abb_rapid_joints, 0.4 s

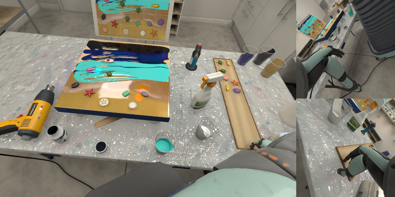R joints -25 0 75 112 102 -111 -32, 52 -523 20, 1 -1 -100, 100 0 1, 15, tips 13 20 105, 13 58 105, 5 37 62. L joints -21 68 21 90 139 -99 -53, 270 518 101, -7 -3 -100, -41 91 0, 81, tips 13 16 100, 18 -95 101, 3 -95 102. Torso joints 255. Base. Head -25 50. Camera 116 -31 610, 49 -27 -83, -42 -91 5
T_ROB_R: MoveAbsJ [-25.2,0.0,75.2,112.1,102.4,-110.8,-32.5], vmax, fine, tool0;
T_ROB_R: g_MoveTo 14.7;
T_ROB_R: Set_thumb [12.7,19.7,104.8];
T_ROB_R: Set_index [12.9,57.5,105.2];
T_ROB_R: Set_middle [4.8,36.6,61.8];
T_ROB_L: MoveAbsJ [-21.1,67.8,21.4,90.4,139.5,-98.8,-52.5], vmax, fine, tool0;
T_ROB_L: g_MoveTo 80.6;
T_ROB_L: Set_thumb [13.1,16.2,100.1];
T_ROB_L: Set_index [17.7,-95.1,101.0];
T_ROB_L: Set_middle [3.4,-95.1,102.5];
Set_torso [255.0];
Set_base [0.0,0.0,0.0];
Set_head [-24.9,50.1];

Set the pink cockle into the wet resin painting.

T_ROB_R: MoveAbsJ [-28.5,-1.8,75.4,112.2,105.7,-111.7,-35.3], vmax, fine, tool0;
T_ROB_R: g_MoveTo 13.6;
T_ROB_R: Set_thumb [12.5,20.2,104.8];
T_ROB_R: Set_index [13.3,54.8,104.8];
T_ROB_R: Set_middle [4.8,36.6,61.9];
T_ROB_L: MoveAbsJ [-21.1,67.8,21.5,90.4,139.5,-98.8,-52.5], vmax, fine, tool0;
T_ROB_L: Set_thumb [12.8,16.7,99.8];
T_ROB_L: Set_index [18.1,-95.0,101.4];
Set_base [0.0,0.1,0.0];
Set_head [-24.8,50.0];
